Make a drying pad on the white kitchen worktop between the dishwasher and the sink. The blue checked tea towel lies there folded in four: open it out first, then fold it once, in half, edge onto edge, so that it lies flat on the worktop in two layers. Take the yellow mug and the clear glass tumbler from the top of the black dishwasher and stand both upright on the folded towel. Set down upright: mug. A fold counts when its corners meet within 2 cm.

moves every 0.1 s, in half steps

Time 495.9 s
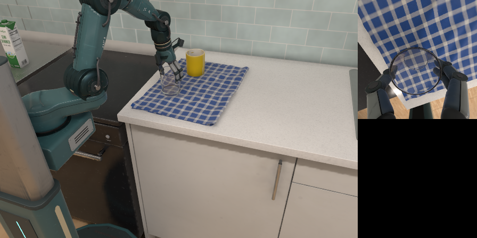C536 R486638520513598514572500431070t500454622i510538623m490538624e443553476

hold
R496498500
hold
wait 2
R497498499
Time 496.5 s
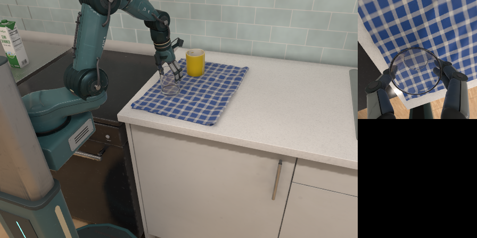C536 R485638520513598514572500431070t500454622i510538623m490538624e443553477

R497500499
R497504499
R499504498
R499504498
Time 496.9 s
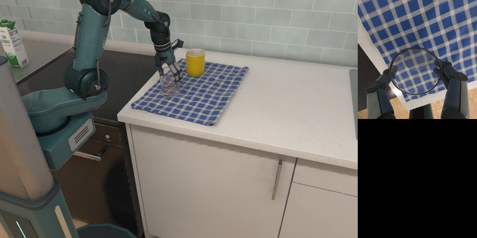C536 R485640520513598514572500431070t500454622i510538623m490538624e444554477

R499504498
R497504499
R497504499
R499498498
